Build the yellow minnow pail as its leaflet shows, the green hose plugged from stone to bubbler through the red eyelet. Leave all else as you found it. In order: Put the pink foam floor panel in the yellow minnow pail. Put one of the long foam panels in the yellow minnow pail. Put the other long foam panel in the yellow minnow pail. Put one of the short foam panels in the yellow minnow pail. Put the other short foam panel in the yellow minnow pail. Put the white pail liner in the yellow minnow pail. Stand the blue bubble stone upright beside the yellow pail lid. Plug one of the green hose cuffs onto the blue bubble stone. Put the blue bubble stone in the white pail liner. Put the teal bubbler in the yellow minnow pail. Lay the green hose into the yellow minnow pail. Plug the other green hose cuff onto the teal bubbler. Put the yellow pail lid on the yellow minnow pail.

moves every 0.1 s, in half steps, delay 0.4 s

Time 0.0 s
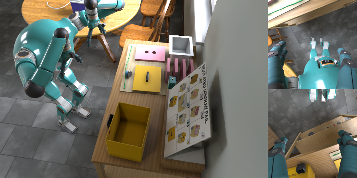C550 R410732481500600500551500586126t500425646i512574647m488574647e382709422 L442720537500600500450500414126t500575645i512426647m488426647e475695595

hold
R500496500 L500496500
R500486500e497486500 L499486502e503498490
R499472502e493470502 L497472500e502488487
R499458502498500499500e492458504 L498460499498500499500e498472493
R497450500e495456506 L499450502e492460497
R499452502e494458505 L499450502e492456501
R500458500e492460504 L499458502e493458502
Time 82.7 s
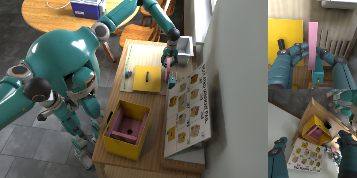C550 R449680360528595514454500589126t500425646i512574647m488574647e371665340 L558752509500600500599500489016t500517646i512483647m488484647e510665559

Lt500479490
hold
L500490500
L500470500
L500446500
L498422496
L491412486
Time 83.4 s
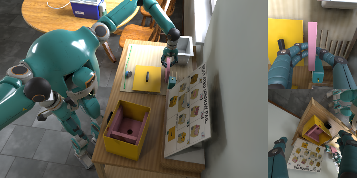C550 R449680360528595514454500589126t500425646i512574647m488574647e371665340 L558752509500600500599500489012t500514644i512485646m488485646e510665559

L477414467
L466422452
L459428441
L456434436502502501500
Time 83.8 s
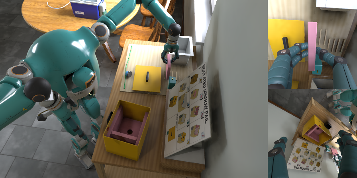C550 R449680360528595514454500589126t500425646i512574647m488574647e371665340 L558741509500600500599500489012t500514644i512485646m488485646e507662561

L454440432500506503500
L456448429500510503500
L456458426500516503500e540510457
L455466423502524501500e543504447
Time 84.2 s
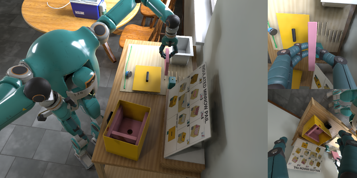C550 R449680360528595514454500589126t500425646i512574647m488574647e371665340 L551723499501600500599499489012t500514644i512485646m488485646e507661560

L458474420502528501500e544504438
L456484419500532503500
L457492417502534504500
L459490419502536504500
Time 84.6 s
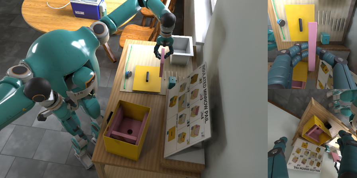C550 R449680360528595514454500589126t500425646i512574647m488574647e371665340 L541712484499600501598501482012t500514644i512485646m488485646e515664553

L457490417502536504500
L456490419500536503500
L456488419500536503500e521496410
L457488417500536503500e511480410
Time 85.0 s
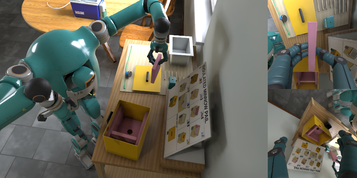C550 R449681360527595514454500589126t500425646i512574647m488574647e371665340 L533708469499600502593502463012t500514644i512485646m488485646e524665538

L457490417502536501500e505478408
L456488416502536501500e495472411
L456490419502534504500e489478409
L456488419500536503500e482474411
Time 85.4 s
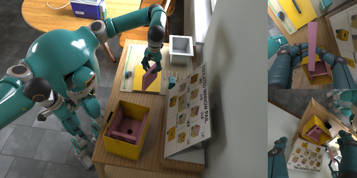C550 R449680360528595514454500589126t500425646i512574647m488574647e371665340 L523705449497600504577505437012t500514644i512485646m488485646e531666519

L457492417500536503500e476476412
L457492417500536503500e472480411
L456490419500536503500e464474415
L460496427502530501500e465482423
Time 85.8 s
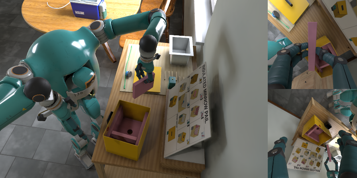C550 R449680360528595514454500589126t500425646i512574647m488574647e371665340 L513703431497600507558508419012t500514644i512485646m488485646e530661498

L469502441500522500500e472494438
L480512457500516500500
L489522474
L495522486
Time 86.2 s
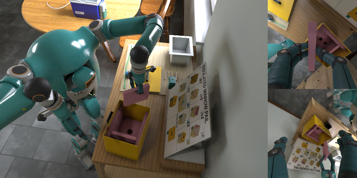C550 R449680360528595514454500589126t500425646i512574647m488574647e371665340 L504701413496599509533510406012t500514644i512485646m488485646e524656479

L498512493
hold
hold
hold
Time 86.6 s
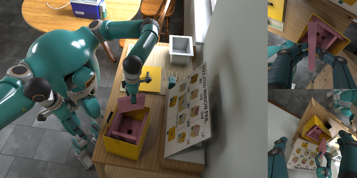C550 R449680360528595514454500589126t500425646i512574647m488574647e371665340 L499703404498599511521511403012t500514644i512485646m488485646e520656469

L500518500500504500500
L500536497503506500500
L500550497503506500500
L500556497
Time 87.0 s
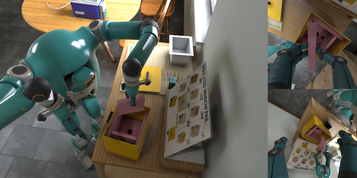C550 R449680360528595514454500589126t500425646i512574647m488574647e371665340 L499705403498599510522511403012t500514644i512485646m488485646e520657468

L500560500
L502558501500502500500
L500550503500510500500
L498544506500518500500
